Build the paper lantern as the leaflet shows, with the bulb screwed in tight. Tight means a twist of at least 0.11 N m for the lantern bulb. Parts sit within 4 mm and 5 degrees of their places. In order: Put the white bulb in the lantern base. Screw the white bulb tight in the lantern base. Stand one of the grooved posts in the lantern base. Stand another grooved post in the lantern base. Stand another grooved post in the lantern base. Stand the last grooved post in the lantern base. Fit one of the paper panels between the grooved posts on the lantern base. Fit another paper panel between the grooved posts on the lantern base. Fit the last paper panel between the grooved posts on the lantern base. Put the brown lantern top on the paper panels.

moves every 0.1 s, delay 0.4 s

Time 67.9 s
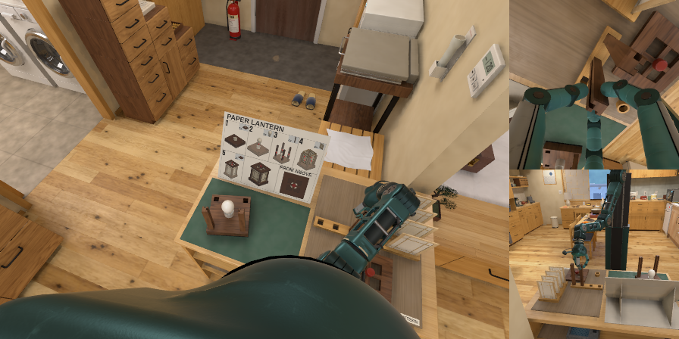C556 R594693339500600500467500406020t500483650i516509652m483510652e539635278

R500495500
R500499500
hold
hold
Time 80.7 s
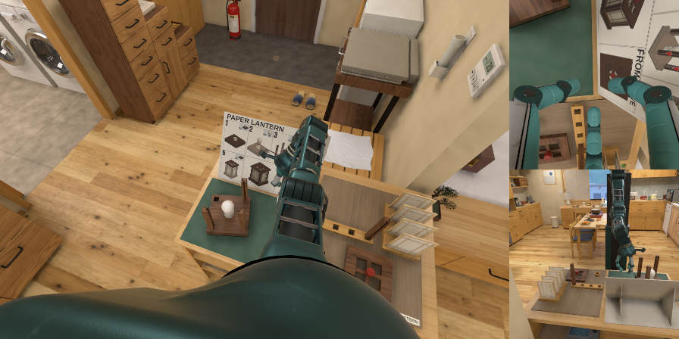C556 R531689370501599515572489568042t500471653i525515652m475515653e525616311

R557491474498454489500
R555488472496453489500
R554486470494452489500
R553484469492450489500
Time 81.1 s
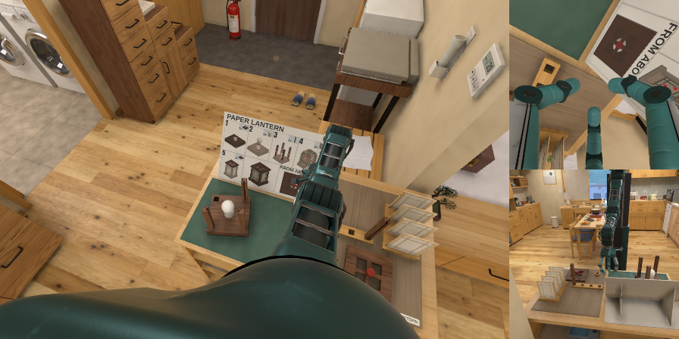C556 R557691364501597523519477596042t500471653i525515652m475515653e533616308

R551485469491449489500
R545488471491450490500
R539492473492450493500
R533499475493450496500
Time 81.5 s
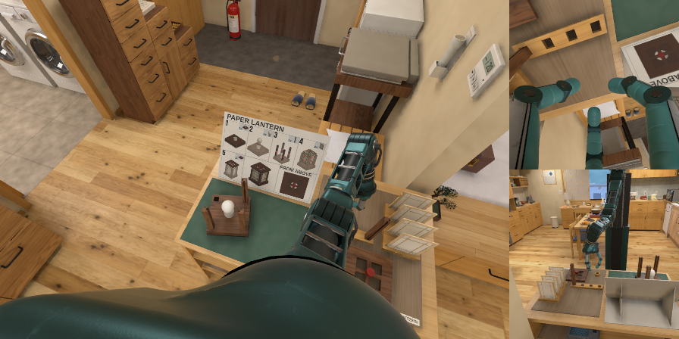C556 R580686352500598518451484586042t500471653i525515652m475515653e538622300

R526506478494454499500
R516516485496468500500
R507524492499482500500
R502526497500493500500
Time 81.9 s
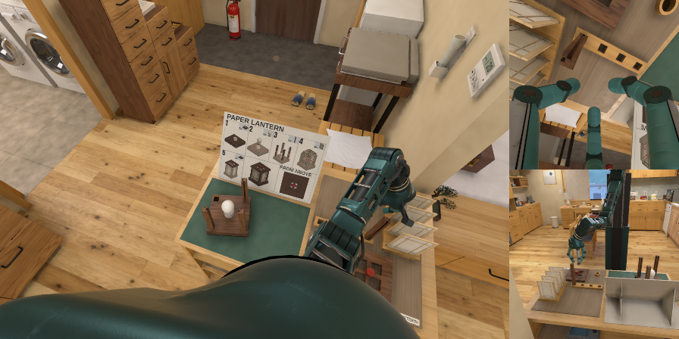C556 R599681339502600506405500531042t500471653i525515652m475515653e540628290

R500522499
R499513501
hold
R500500500
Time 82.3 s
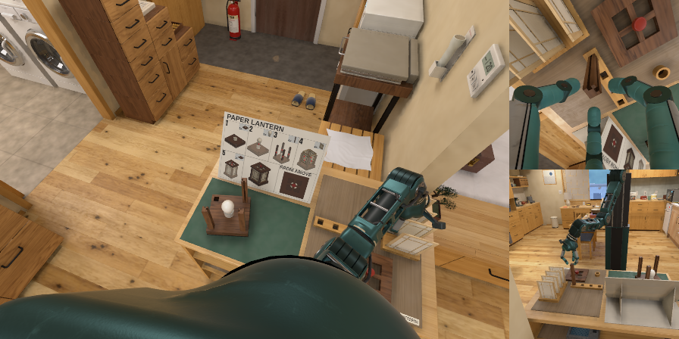C556 R607687332500600500401500483042t500471653i525515652m475515653e542631283

hold
hold
hold
Rt500506500i495497500m505497500
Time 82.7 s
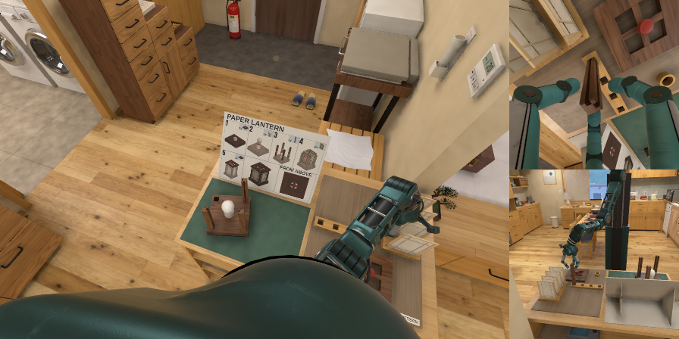C556 R607693332500600500402500482042t500471653i525515652m475515653e542632283

R499500499t500512500i490494500m510494500
Rt500513500i489494500m511494500
Rt500506499i495497499m505497499
Rt500503498i495497497m506497497
Rt500504497m506496496
Rt500505498i496498498m507496497
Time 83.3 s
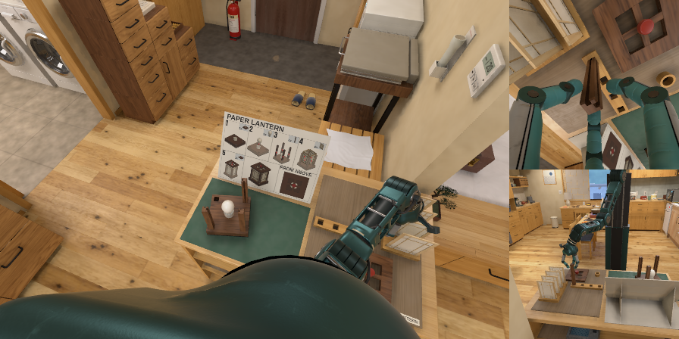C556 R607693331500600500402500482031t500477653i521512653m479512653e542632283

hold
hold
R500498500
R500492500
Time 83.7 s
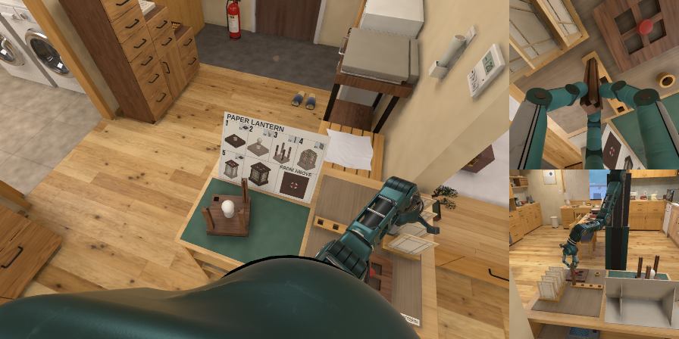C556 R607693331500600500402500482019t500481652i513508650m483510652e542632282

R500485500
R500482500
R500482500
R500488500
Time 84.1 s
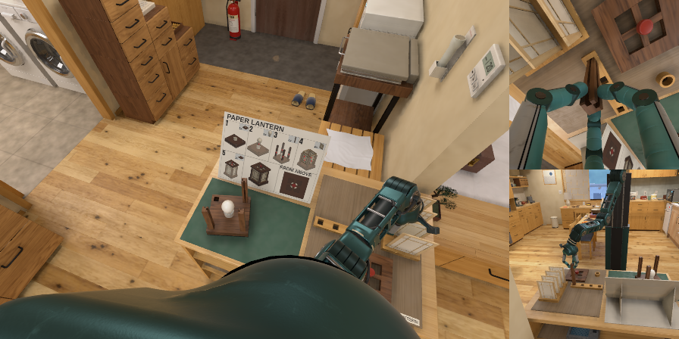C556 R607693331500600500402500482017t500482652i512507650m483510653e542632282

hold
hold
hold
Rt500502500m501500500
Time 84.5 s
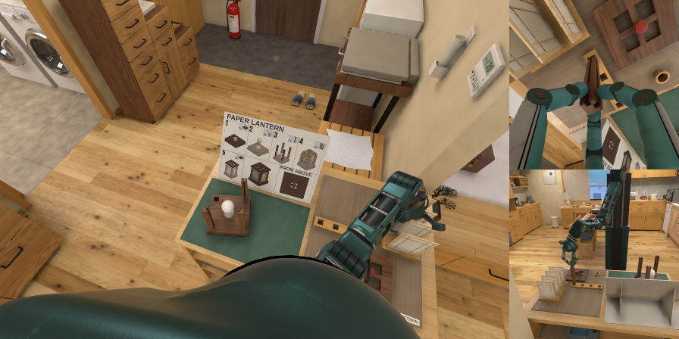C556 R607686331500600500402500482017t500482652i512507650m483510653e542632282

hold
Ri498499500
Rm502499499
hold
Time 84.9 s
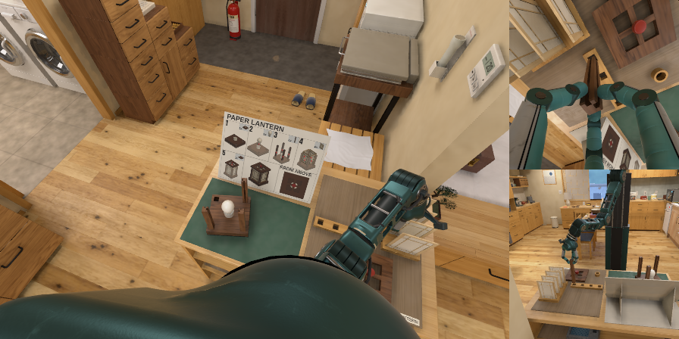C556 R607685331500600500402500482017t500482652i512507650m483510653e542632283

hold
hold
hold
hold
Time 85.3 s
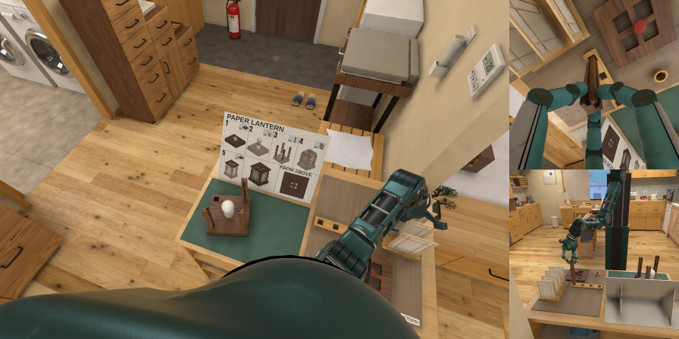C556 R607685331500600500402500482018t500481653i511506650m482510653e542632283

R491496504500499500500
R480493509499499500500
R466492517499498500500
R454493524498497500500
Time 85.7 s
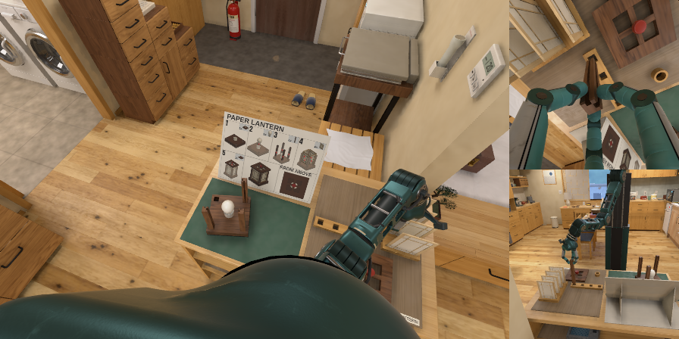C556 R607685331500600500402500482018t500481653i511506650m482510653e542632283

R447495528498496500500
R445496529498496500500
R444496528498495500500
R444496528498494501500
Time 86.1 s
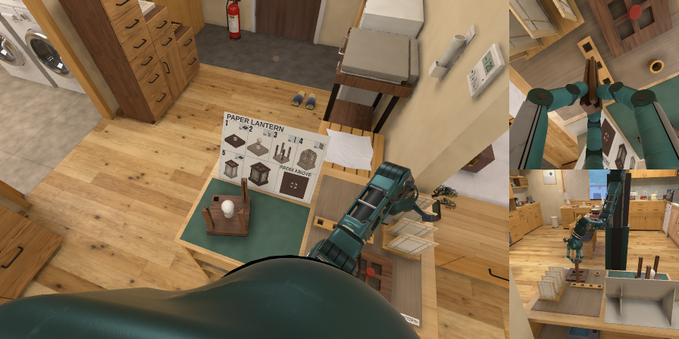C556 R597682336501600499402500480018t500481653i511506650m482510653e538633284

R444496527498494502500
R444496527499494502500
R443497526499494502500
R443498525499494502500
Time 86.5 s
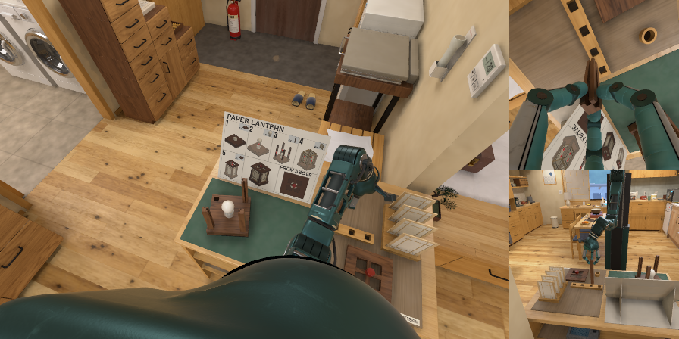C556 R573681348502600496404500473018t500481653i511506650m482510653e527635287

R442498525499494502500
R442497525500494501500
R442497525501494501500
R442497525502494501500
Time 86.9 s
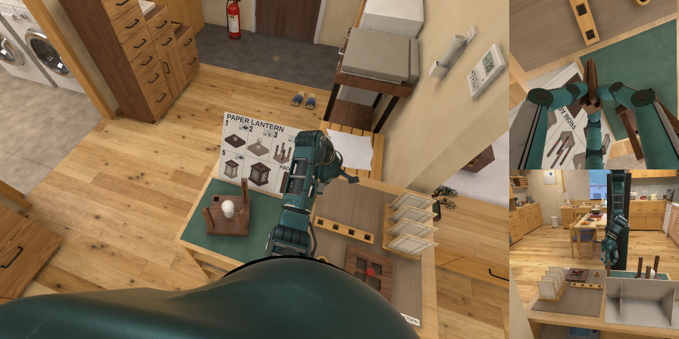C556 R549679359500600494406498465018t500481653i511506650m482510653e518634293

R441497523503494501500
R441497520503495501500
R440497515504496501500
R439498510504497500500
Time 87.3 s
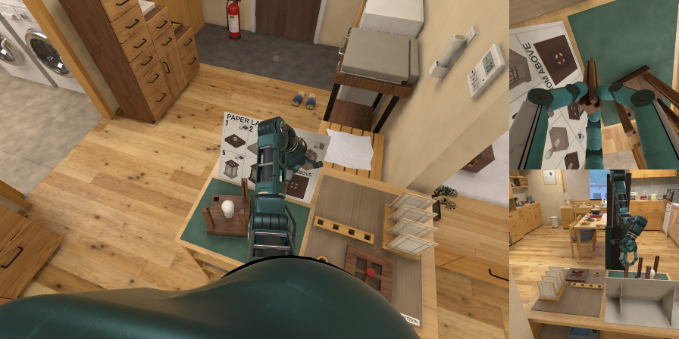C556 R524678370499600494410497456018t500481653i511506650m482510653e508631299

R438500503504498500500
R437501497504500500500
R439503488502502500500
R444504481500503499500
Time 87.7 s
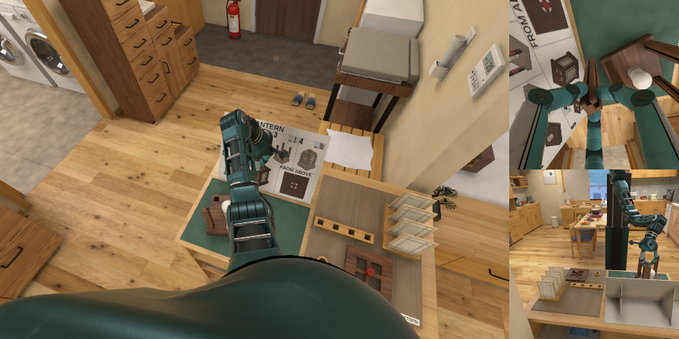C556 R499677377499600499413499450018t500481653i511506650m482510653e497626304

R455506480498504500500
R467510483497503501500
R483513490498502501500
R495515497
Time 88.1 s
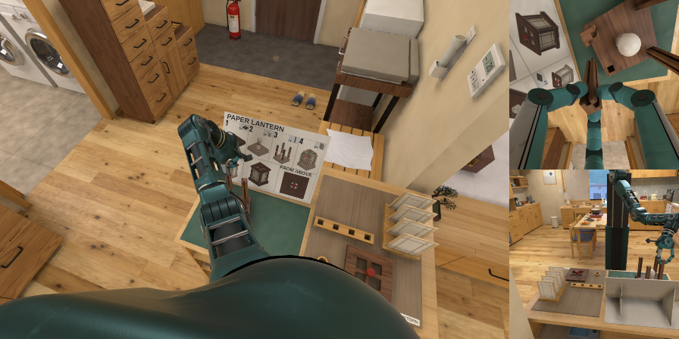C556 R473678375500600503413502451018t500481653i511506650m482510653e484623304

R501510500
hold
hold
hold
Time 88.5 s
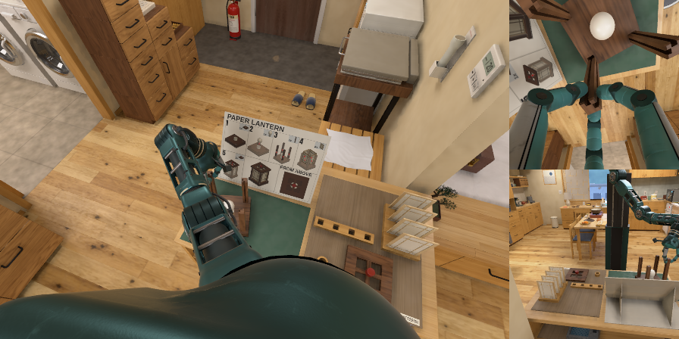C556 R461683369500600500411500454018t500482653i511506650m482510653e477622302

R500500500
R500501500
R501501501
R501501501
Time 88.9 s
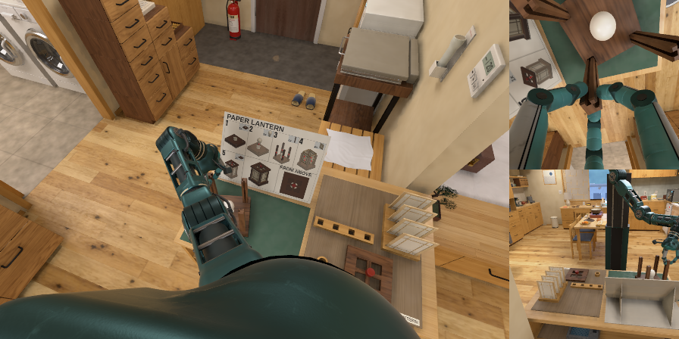C556 R461685369500600500411500454018t500482653i511506650m482510653e476621302

R501502500
R500503500
R500504500
R500504500
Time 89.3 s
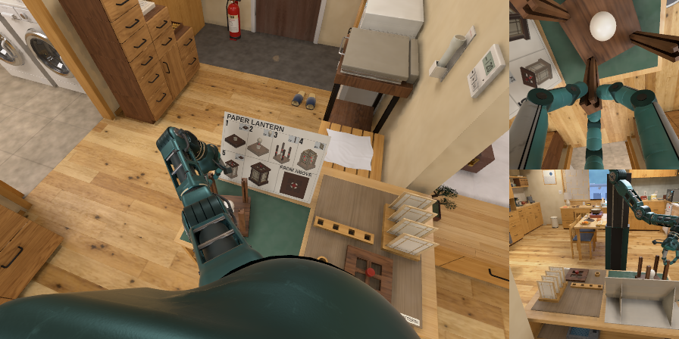C556 R461685369500600500411500454018t500482653i511506650m482510653e476621303

R500503499
hold
hold
hold
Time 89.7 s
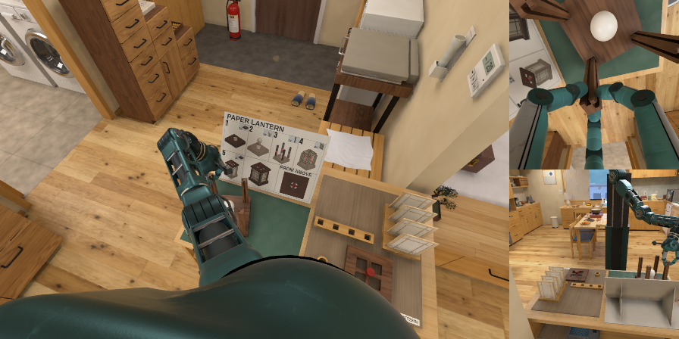C556 R461686369500600500411500454018t500482653i511506650m482510653e476621303

R500504501499500499500
R499509502
R499512503499500500500
R499512502
R500507501
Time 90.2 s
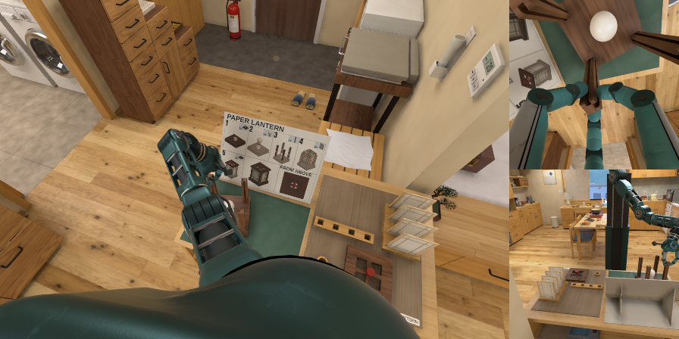C556 R461687369500600500411500454018t500482653i511506650m482510653e476621303

hold
hold
hold
hold
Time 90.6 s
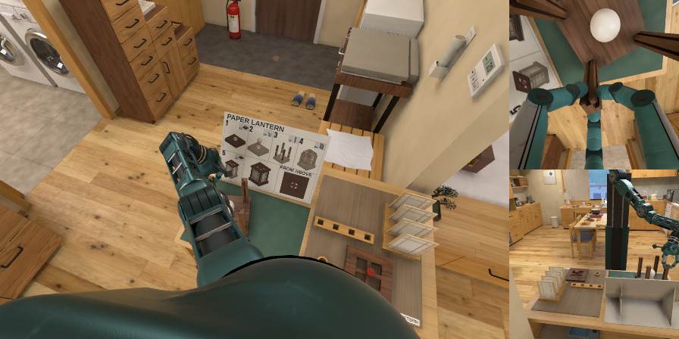C556 R461692370501600498411500454018t500482653i511506650m482510653e475617306

Rt500501500m501499500
Rt500499500i500500501m501500500
Ri501501500m499501500
Rt500498500i502501500m498501500
Rt500498500i503502500m498501500
Rt500497500i503502500m497502500
Rt500493499i509505501m494504499
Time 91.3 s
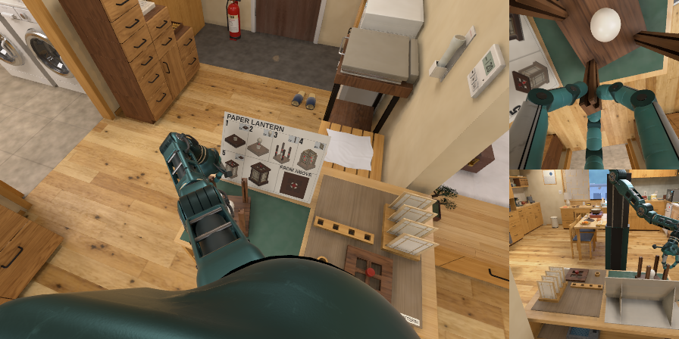C556 R461692370501600499411500454019t500481653i511506651m482510653e475617306

Ri509505501m496502499
hold
Rt500499500i504502501
Ri502501501
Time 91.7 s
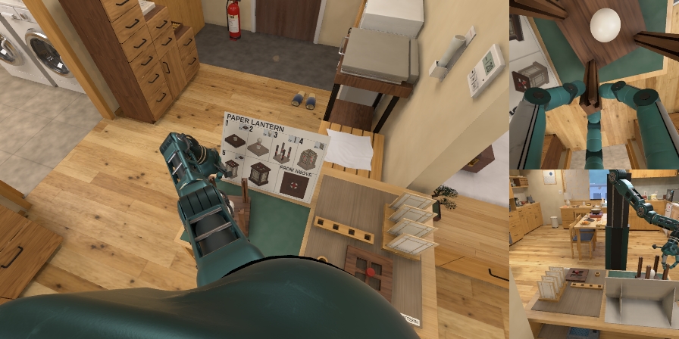C556 R461692370501600499411500454025t500478653i514508651m479512653e475617306

hold
Ri501501500
hold
hold
R500489500
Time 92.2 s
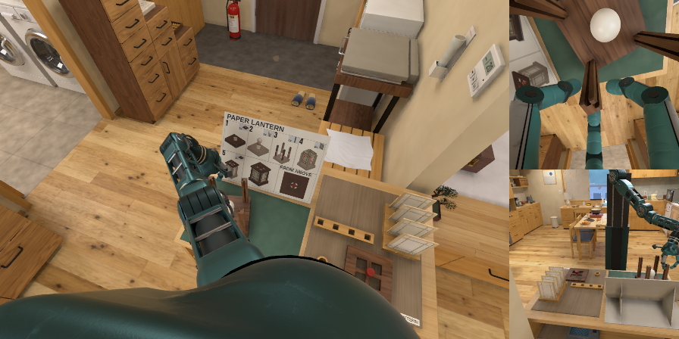C556 R461692370501600499411500454038t500473653i523513652m476514652e475617306

R502477500
R511467501
R524466503501502500500
R543478506500506500500
R560493508499509499500
R568502508499509499500
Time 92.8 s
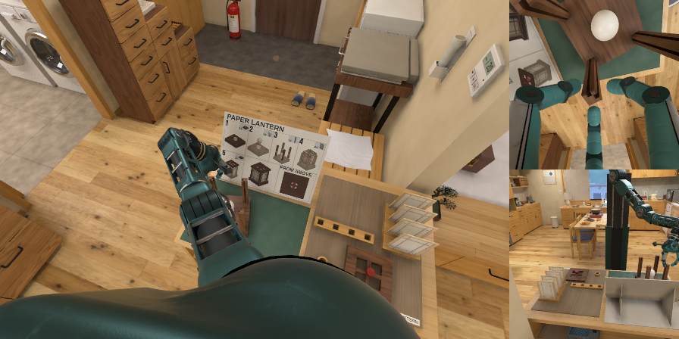C556 R462686370500600499411500454038t500473653i524514652m476514652e476619305

R567506507500508500500
R565509507500507500500
R560513505501506500500
R546515504501504500500
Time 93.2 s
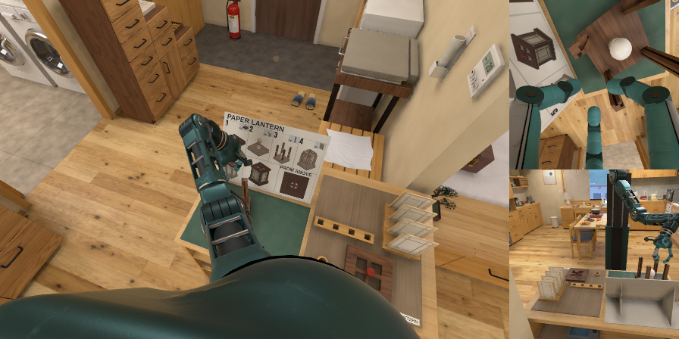C556 R481678373501600499407500463038t500473653i524514652m476514652e484623304

R530514502501502500500
R514508502
hold
hold
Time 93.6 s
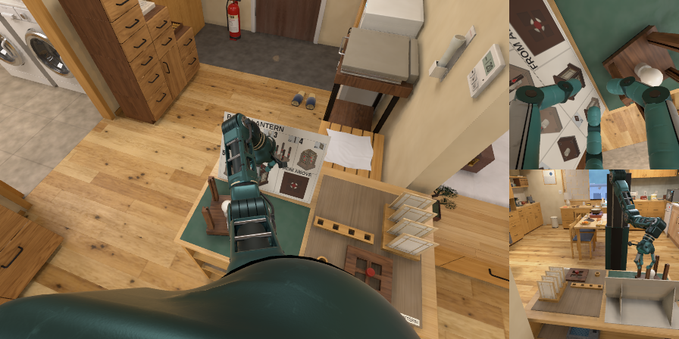C556 R507683375500600499404500472038t500473653i524514652m476514652e497625305

hold
hold
hold
B500500496
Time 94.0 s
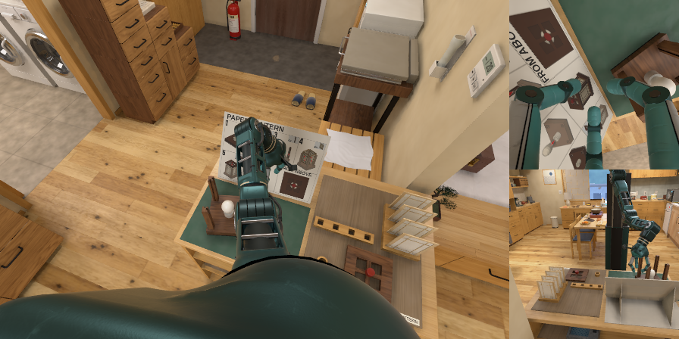C556 R513686376500600500404500473038t500473653i524514652m476514652e501626305

B499500490
B498500482
B498500474
R502499499500501500500 B497500466
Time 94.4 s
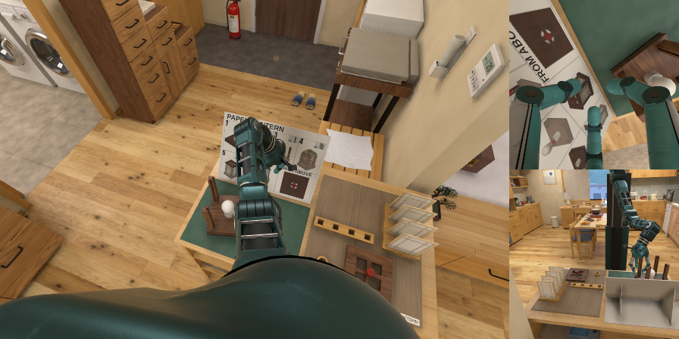C556 R513686376500600500404500473038t500473653i524514652m476514652e501626305

R502500500 B497500460
B496500454
B495500447
B495500441
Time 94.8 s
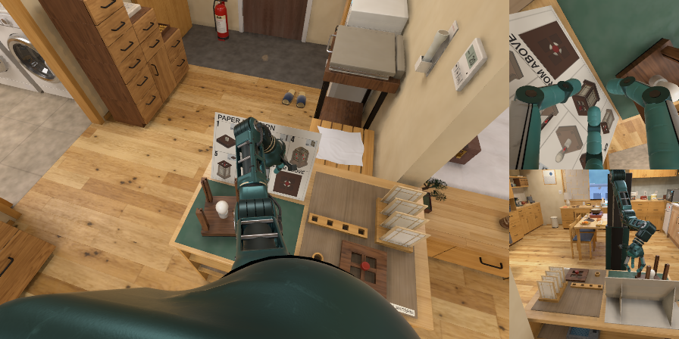C556 R513686376500600500404500473038t500473653i524514652m476514652e500626305

R501499499 B495500435
B494500432
B493500427
B493500423
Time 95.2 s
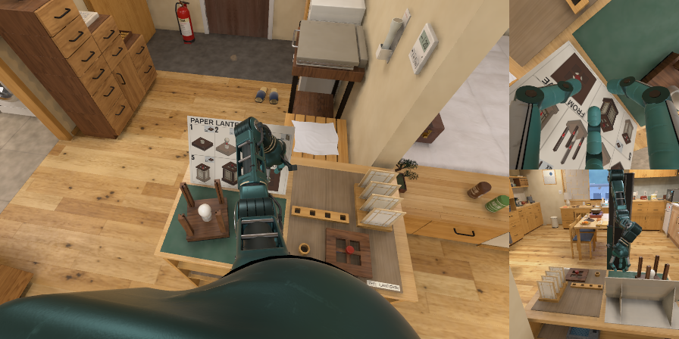C556 R513686376500600500404500474038t500473653i524514652m476514652e500625306

B493500419
B493501417
B492501414
B492501413
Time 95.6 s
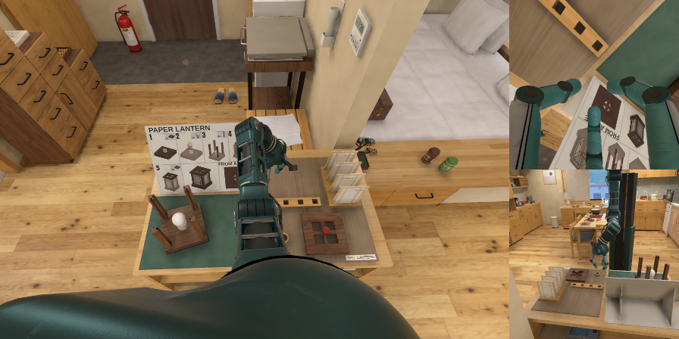C556 R513686376500600500404500474038t500473653i524514652m476514652e499626306

B492501412
B492501412
B492501413
B493501415
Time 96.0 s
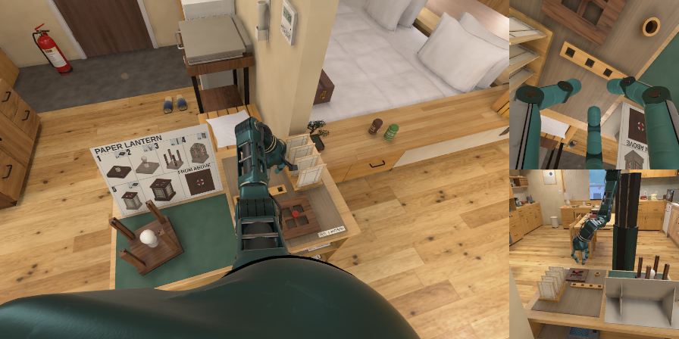C556 R513686376500600500404500474038t500473653i524514652m476514652e499626306

R500500500 B493501417
B493500420
B493500424
B493500427
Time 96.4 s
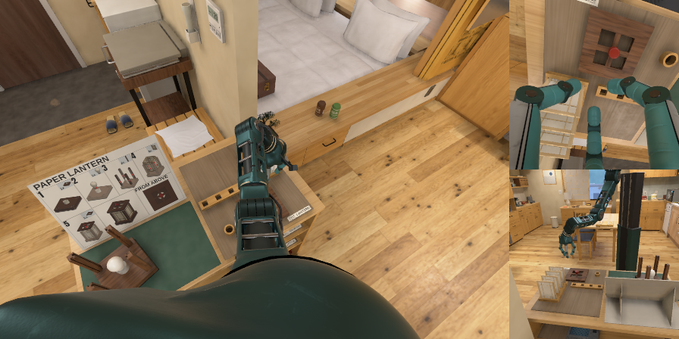C556 R513686376500600500404500474038t500473653i524514652m476514652e499626306

B494500431
B495500437
B495500442
B495500448
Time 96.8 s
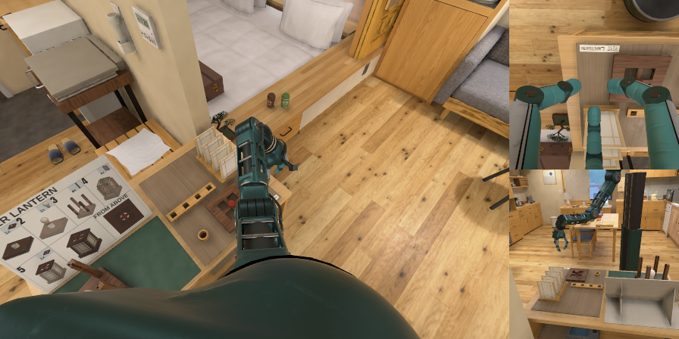C556 R513686376500600500404500474038t500473653i524514652m476514652e499626306

R499500500 B496500455
B497500461
B497500469
R499500500 B497500476
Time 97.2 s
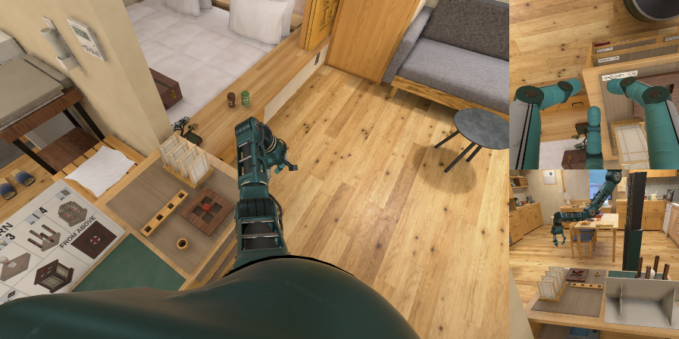C556 R513686376500600500404500474038t500473653i524514652m476514652e500626306

B498500484
R498500500 B499500490
B503500497
B514500500
